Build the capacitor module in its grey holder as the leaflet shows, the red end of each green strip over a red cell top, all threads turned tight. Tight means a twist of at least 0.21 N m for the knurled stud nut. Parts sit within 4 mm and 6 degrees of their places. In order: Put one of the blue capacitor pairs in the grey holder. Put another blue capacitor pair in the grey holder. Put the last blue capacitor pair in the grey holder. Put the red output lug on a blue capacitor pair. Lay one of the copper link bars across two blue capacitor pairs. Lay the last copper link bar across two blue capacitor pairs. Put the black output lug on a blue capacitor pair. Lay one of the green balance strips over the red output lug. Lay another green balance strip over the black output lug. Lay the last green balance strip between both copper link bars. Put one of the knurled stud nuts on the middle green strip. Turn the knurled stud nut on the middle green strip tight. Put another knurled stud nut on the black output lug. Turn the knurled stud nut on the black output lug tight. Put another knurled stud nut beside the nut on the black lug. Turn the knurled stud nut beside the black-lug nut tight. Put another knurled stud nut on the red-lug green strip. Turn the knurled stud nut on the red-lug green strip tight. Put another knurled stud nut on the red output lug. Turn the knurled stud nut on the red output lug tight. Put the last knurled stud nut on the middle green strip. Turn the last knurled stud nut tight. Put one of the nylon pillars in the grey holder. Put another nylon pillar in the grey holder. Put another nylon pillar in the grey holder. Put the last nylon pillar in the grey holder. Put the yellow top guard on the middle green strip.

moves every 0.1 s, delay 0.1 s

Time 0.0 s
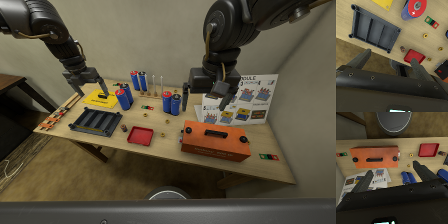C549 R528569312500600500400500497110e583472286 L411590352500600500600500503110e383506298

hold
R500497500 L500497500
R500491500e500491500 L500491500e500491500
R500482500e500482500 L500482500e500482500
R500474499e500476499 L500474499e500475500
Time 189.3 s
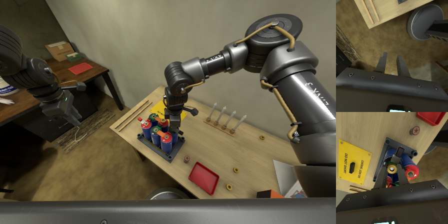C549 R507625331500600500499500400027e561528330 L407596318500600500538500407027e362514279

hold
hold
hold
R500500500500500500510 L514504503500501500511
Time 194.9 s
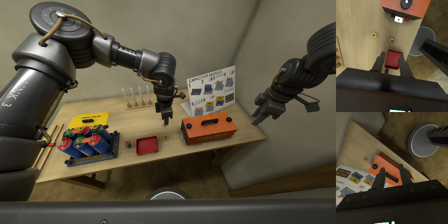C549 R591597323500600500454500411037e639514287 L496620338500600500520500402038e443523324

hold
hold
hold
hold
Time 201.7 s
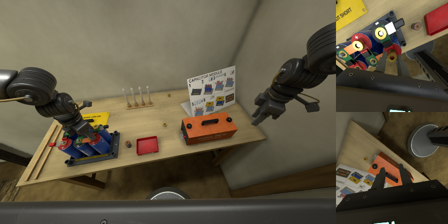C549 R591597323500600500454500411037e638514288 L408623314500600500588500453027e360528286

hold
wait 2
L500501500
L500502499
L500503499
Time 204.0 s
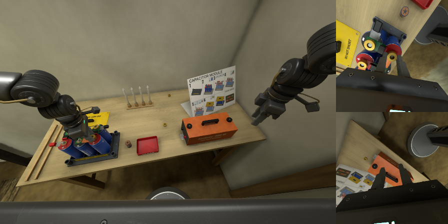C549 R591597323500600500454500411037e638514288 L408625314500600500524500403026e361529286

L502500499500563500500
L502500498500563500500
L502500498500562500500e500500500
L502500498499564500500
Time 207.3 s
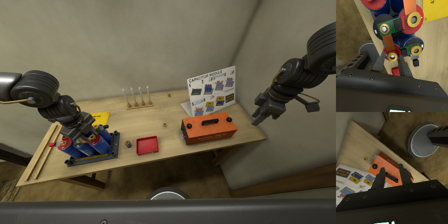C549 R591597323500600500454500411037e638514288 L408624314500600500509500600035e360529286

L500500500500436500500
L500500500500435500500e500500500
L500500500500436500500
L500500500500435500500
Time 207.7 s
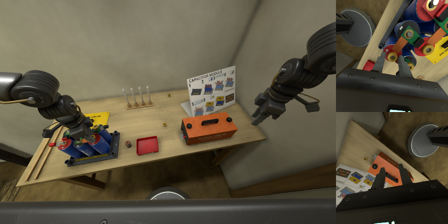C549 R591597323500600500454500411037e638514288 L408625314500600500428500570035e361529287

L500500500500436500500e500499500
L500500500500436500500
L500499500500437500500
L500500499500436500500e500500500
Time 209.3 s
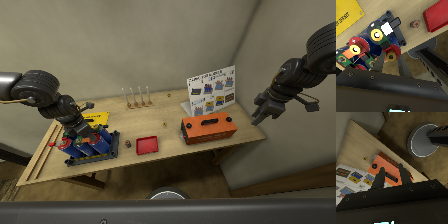C549 R591597323500600500454500411037e638514288 L408625314500600501594500465035e360529287

L500500500500460500500
hold
L500500500500497500500
hold
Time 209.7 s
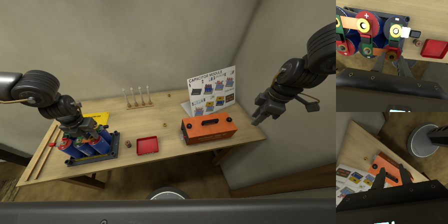C549 R591597323500600500454500411037e638514288 L408625314500600500599500511035e360529287

hold
hold
L500500500500500500465
hold
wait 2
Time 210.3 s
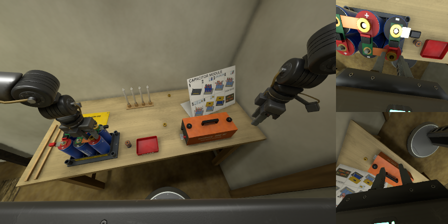C549 R591597323500600500454500411037e638514288 L408625314499600500599501511027e361529287

hold
hold
L501500500500514499500
L500500500500537499500e499499498
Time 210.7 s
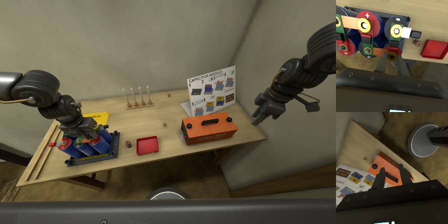C549 R591597323500600500454500411037e638514288 L408625314500600500600500506026e361529287

L500500500500556500500
L500500500500563500500
L501500500500564500500e500500500
L501500500500564500500
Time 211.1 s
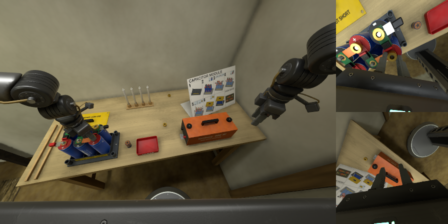C549 R591597323500600500454500411037e638514288 L408625314500600500572500431026e360529286

L501500499500564500500e502498501
L501500499500565500500
L501500499500565500500
L501500499500565500500e500500500
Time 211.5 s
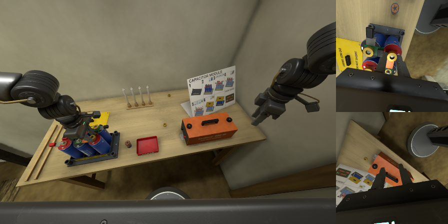C549 R591597323500600500454500411037e638514287 L408625314500600501492501400026e360529286

L501500499500565500500
L501500498500564500500
L501500498500564500500e501500500
L501500498499564500500
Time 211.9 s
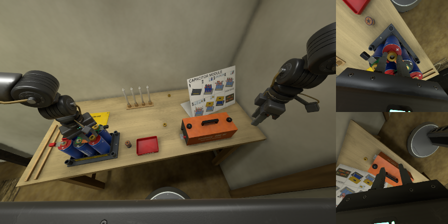C549 R591597323500600500454500411037e638514287 L408625314500600501417500444026e360529286

L501500498499564500500
L501500498499565500500e499500500
L500500498500565500500
L500500498500564500500e501498500
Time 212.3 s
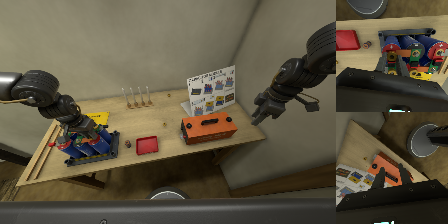C549 R591597323500600500454500411037e638514287 L408625314500600501404500529026e360529286

L500500498500564500500
L500500498499565500500
L500500498500565501500e501499501
L499500498500564501500
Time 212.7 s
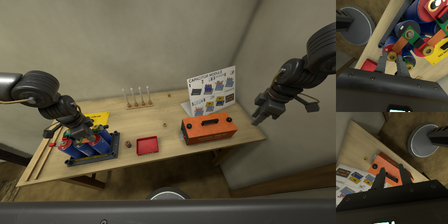C549 R591597323500600500454500411037e638514287 L408625314500600501462499593026e360529286

L499500498500564500500
L499500498499565500500e499500499
L499500499499565500500
L499500499500564501500
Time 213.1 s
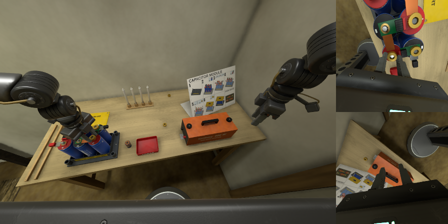C549 R591597323500600500454500411037e638514287 L408625314500600501548499588026e360529286

L499500499500551501500e501498501
L500500499500528501500
hold
L500500499499501500500
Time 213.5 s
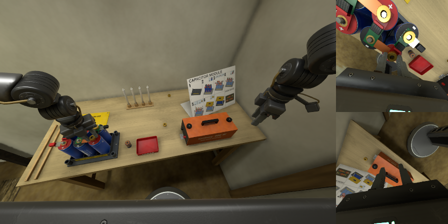C549 R591597323500600500454500411037e638514288 L408625314500600501582500557026e361529287

hold
hold
L500500499500500500510
L500500499500500500509
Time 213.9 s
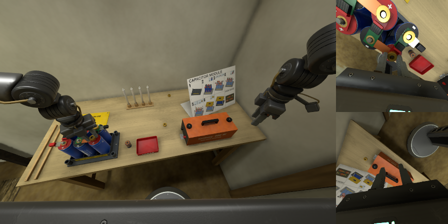C549 R591597323500600500454500411037e638514288 L408625314500600500582500557030e360529286

hold
hold
L500500501500496500500
L500499501500475500500
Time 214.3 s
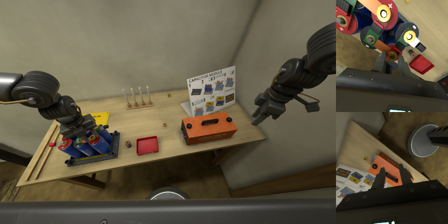C549 R591597323500600500454500411037e638514288 L408625314500600500581500558035e360529287

L500499500500452500500
L500499499500439500500e499499499
L500499499500436500500
L500499500500436500500
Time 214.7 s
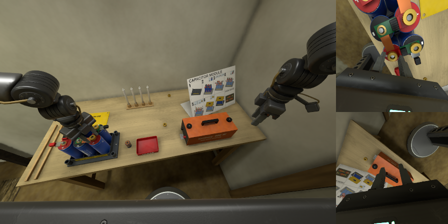C549 R591597323500600500454500411037e638514288 L408625314500600500521500598035e360529286

L500500500500435500500e500500500
L500500500500436500500
L500500500500436500500e502498501
L500500500500436500500
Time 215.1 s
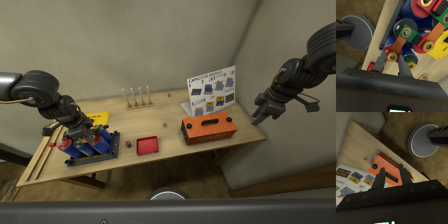C549 R591597323500600500454500411037e638514288 L408625313500600500436500577035e360529286

L500500500500436500500
L500500500500437500500e500499500
L500500500500436500500
L500500500500436500500
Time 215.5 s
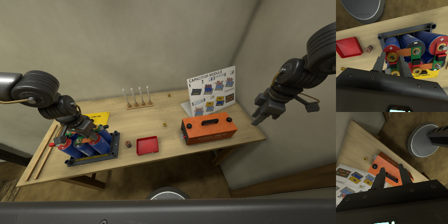C549 R591597323500600500454500411037e638514288 L408625314500600500400500500035e360529286

L500500500500436500500e500500500
L500500500500437500500
L500500500500436500500
L500500499500435500500e501499500
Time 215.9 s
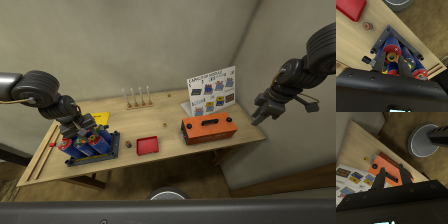C549 R591598323500600500454500411037e638514288 L408625314500600500437500422035e360530286

L500500500500436500500
L500499500500436500500
L500500500500436500500e501500501
L500500500500436500500
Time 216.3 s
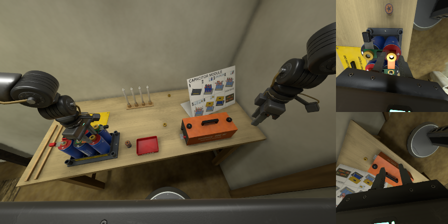C549 R591597323500600500454500411037e638514288 L408625314500600501521501402035e360530286

L500500500500435500500
L500500500500436500500e500500500
L500500500500435500500
L500500500500436500500
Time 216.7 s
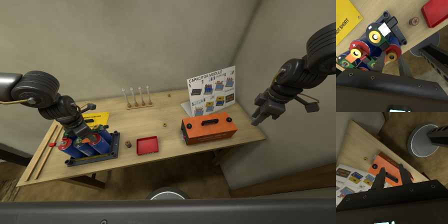C549 R591597323500600500454500411037e638514288 L408625314500600501590501456035e360529287

L500499499500440500500e500499500
L500500499500460500500
hold
hold
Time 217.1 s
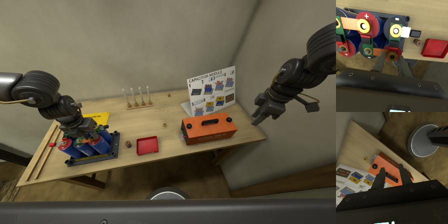C549 R591597323500600500454500411037e638514288 L408625313500600500599500511035e361529287

L500500500500500499500
hold
L500500500500500500500
L500499500500500500465
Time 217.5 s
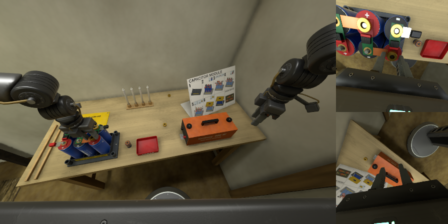C549 R591597323500600500454500411037e638514288 L408625314500600500599500511035e360530286

hold
hold
hold
L500500500500514500500
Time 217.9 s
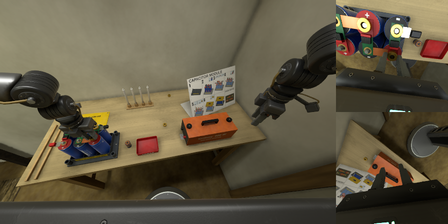C549 R591597323500600500454500411037e638514288 L408625314500600500599500511026e360530286

L500500500500537500500
L500500500500556500500e502499501
L500500500500562500500
L501500500500564500500
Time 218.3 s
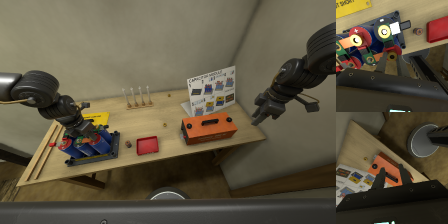C549 R591597323500600500454500411037e638514288 L408625314500600500586500449026e360529286

L501500500500565500500e501499501
L501500500500565500500
L501500500500564500500
L501500499500564500500e502499501
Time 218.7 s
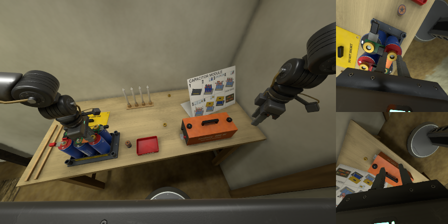C549 R591597323500600500454500411037e638514288 L408625314500600500514500401026e360530286

L502500499500564500500
L502500499500564500500
L501500499500564500500e500500500
L501500498500565499500
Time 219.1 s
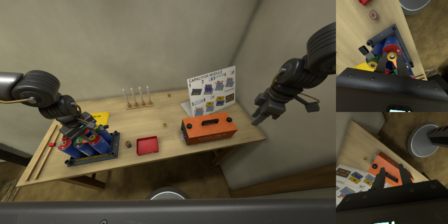C549 R591597323500600500454500411037e638514287 L408625314499600501433500426026e361529287

L501500498500565500500
L501500498499564500500e500499500
L501500498499565500500
L500500498499564500500
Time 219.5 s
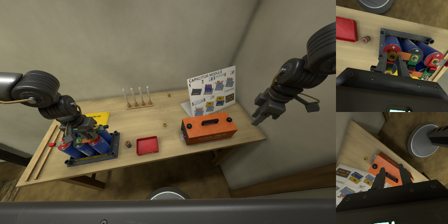C549 R591597323500600500454500411037e638514287 L408625314500600501400500507026e361529287

L500500498500564500500e501499500
L500500498500565500500
L500500498500564500500
L499500498499564500500e500500500
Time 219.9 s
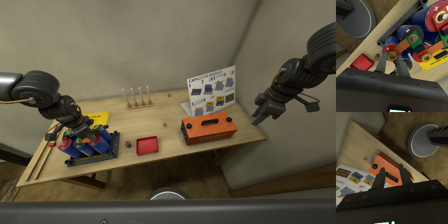C549 R591597323500600500454500411037e638514287 L408625314500600501443499582026e360529286

L499500498500564501500
L499500499500564501500
L499500499500565501500e501500501
L499500499499564500500
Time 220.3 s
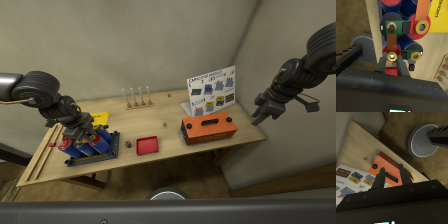C549 R591597323500600500454500411037e638514288 L408625314500600501528499596026e360530287

L499500499499564500500e501498500
L499500499500551500500
L499500500500527500500
hold
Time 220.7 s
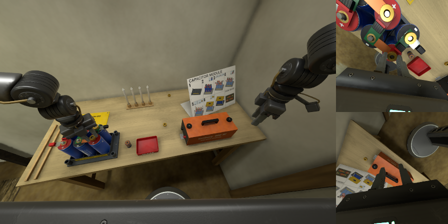C549 R591597323500600500454500411037e638514287 L408625314500600500582499558026e360529286

hold
hold
L499500500500500501510
L499500500500500501509
hold
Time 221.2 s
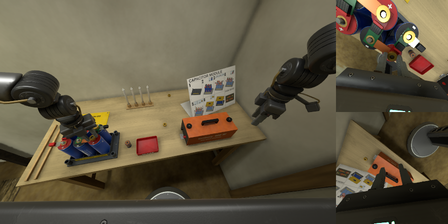C549 R591597323500600500454500411037e638514288 L408625314500600500582500557033e360529287

L500500500
L500500500500496500500
L501499500500477500500
L501499500500456500500e499499500
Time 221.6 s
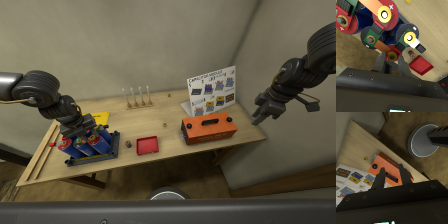C549 R591597323500600500454500411037e638514288 L408625314500600500575500566035e361529287

L500499500500444500500
L500500500500442500500e500498500
L500500499500440500500
L500500500501441500500
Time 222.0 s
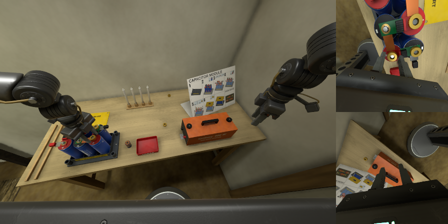C549 R591597323500600500454500411037e638514288 L408625314500600500506500600035e361529287

L500500500501441500500e499500499
L500500500500441500500
L500500500500441500500
L500500500500441500500e500499500
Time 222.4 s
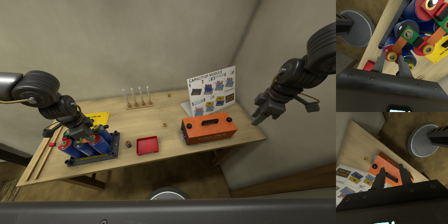C549 R591597323500600500454500411037e638514288 L408625314500600500431500573035e360529287

L500500500500441500500
L500499500500440500500
L500500499500441500500e499499499
L500500499500441500500
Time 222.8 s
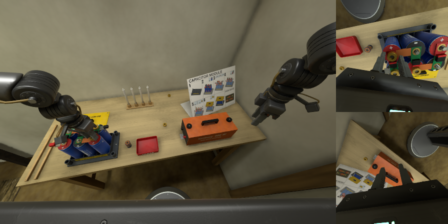C549 R591597323500600500454500411037e638514288 L408625314500600500400500499035e360529287

L500500500500441500500
L500500500500441500500e500500500
L500500500500440500500
L500500500500445500500
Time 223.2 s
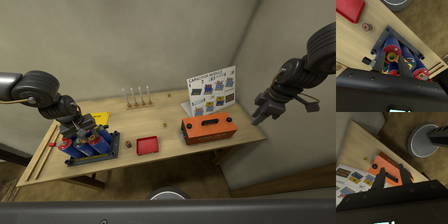C549 R591597323500600500454500411037e638514288 L408625314500600500433500426035e360529286

L500500500500464500500
L500500500500485500500
hold
hold
